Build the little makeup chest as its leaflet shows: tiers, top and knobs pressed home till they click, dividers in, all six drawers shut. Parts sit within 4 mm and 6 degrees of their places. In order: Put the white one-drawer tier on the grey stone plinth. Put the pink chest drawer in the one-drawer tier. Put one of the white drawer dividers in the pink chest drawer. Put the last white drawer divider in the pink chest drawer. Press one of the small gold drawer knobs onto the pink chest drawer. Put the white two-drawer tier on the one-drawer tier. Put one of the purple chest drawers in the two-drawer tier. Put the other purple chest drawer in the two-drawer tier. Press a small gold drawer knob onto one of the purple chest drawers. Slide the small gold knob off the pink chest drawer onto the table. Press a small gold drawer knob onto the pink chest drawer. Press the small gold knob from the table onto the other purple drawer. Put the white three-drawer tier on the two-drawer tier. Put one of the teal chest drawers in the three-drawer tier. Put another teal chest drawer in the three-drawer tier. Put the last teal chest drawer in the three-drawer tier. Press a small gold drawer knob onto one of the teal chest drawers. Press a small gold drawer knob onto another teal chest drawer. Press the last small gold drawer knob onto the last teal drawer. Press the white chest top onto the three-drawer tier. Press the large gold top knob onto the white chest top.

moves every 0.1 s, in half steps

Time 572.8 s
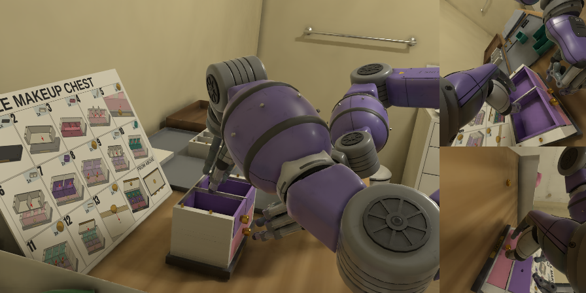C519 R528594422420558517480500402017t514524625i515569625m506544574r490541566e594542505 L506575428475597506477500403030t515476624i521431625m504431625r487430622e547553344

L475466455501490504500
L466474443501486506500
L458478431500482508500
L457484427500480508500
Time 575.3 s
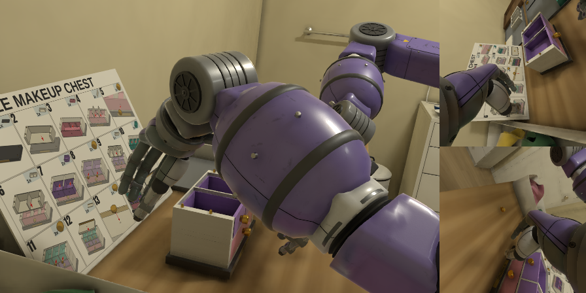C519 R537592409452588509490505401016t514525625i515569625m506544574r490541566e584518493 L481568385459591494515500401030t515476624i521431625m504431625r487430622e554549319

R518496457498494463500
R512496456498494463500
R512498456496494462500
R510498455496494462500
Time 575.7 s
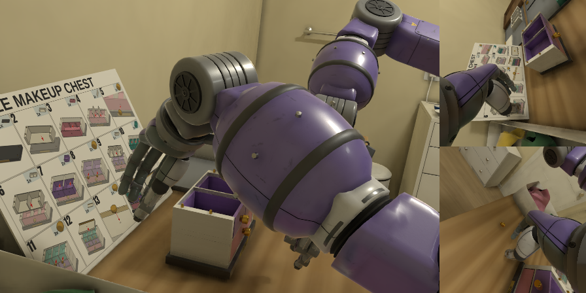C519 R540592399477597506496505400016t514525625i515569625m506544574r490541566e578509480 L481568385459591494515500401030t515476624i521431625m504431625r487430622e554549319

R512502458496492462500 L500500502
R510504455496492462500
R506506458498492463500
R503506462498494465500e481546450
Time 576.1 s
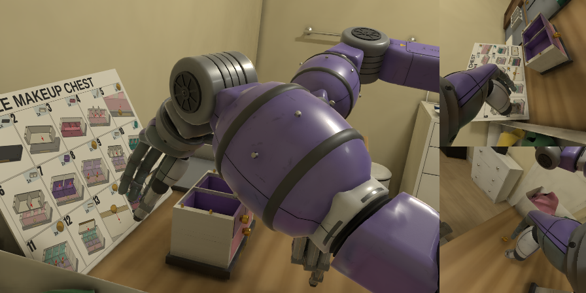C519 R543593390505600504503503400016t514525625i515569625m506544574r490541566e573523473 L481568385459591494515500401030t515476624i521431625m504431625r487430622e554549319

R502504466497494467500
R500504471498494473500
R499504479498496481500
R500502490498498489500
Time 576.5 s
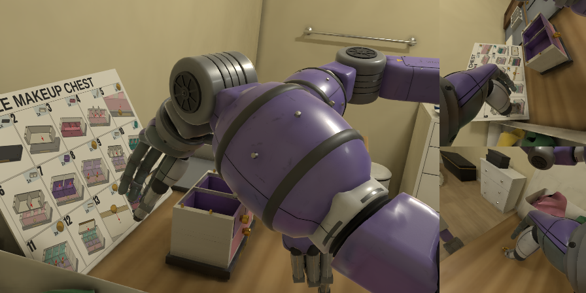C519 R544593384525597502508500400016t514525625i515569625m506544574r490541566e571531464 L481568385459591494515500401030t515476624i521431625m504431625r487430622e554549319

hold
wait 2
R498500500
hold
R500500500
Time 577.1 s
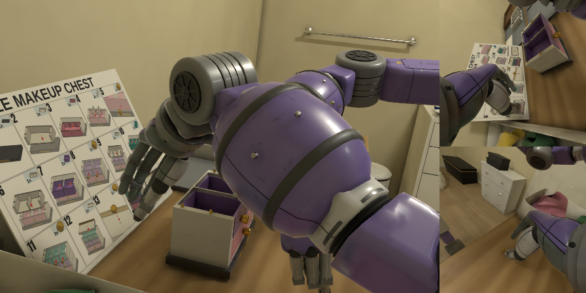C519 R544593384526596502508500400016t514525625i515569625m506544574r490541566e571531463 L481568385459591494515500401030t515476624i521431625m504431625r487430622e554549319

hold
hold
R500506500
R498514500500502500500
R498522500
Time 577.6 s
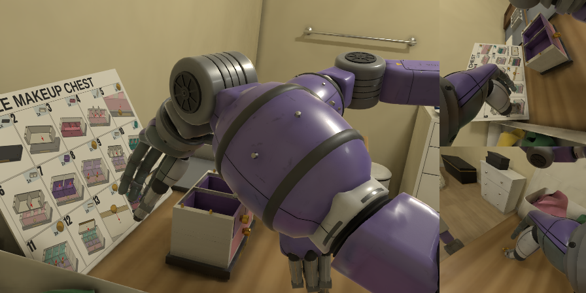C519 R544595384526596502507500400016t514525625i515569625m506544574r490541566e571532463 L481568385459591494515500401030t515476624i521431625m504431625r487430622e554549319

R498526501500502500500
R500524502
R498518501501502502500
R498516500e499500498
